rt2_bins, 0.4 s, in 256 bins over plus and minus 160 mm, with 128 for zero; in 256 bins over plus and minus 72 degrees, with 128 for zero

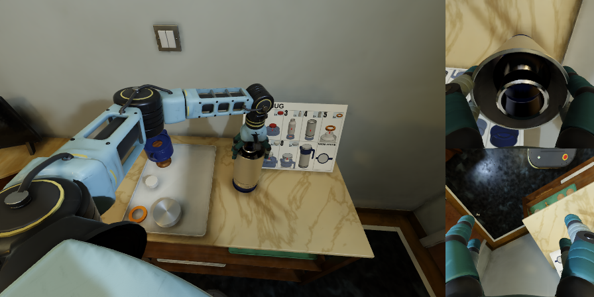R 366 -303 418, 0 0 -100, 0 100 0, 112, tips 19 -66 131, 19 66 131, -19 66 131, -19 -66 131. L 555 219 205, 0 0 -100, -57 82 0, 97, tips 19 58 132, 19 -55 131, -19 -59 132, -19 59 132. Base. Head 34 48. Camera 120 44 735, 55 38 -74, 56 -83 0

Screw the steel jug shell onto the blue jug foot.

0 128 128 128 128 128 128 0 128 128 128 128 128 128 128 128 128 128 128 128 127 129 125 128 128 128 67 128 128 128 128 128 128 128 128 128 128 128 128 128 128 128 128 128
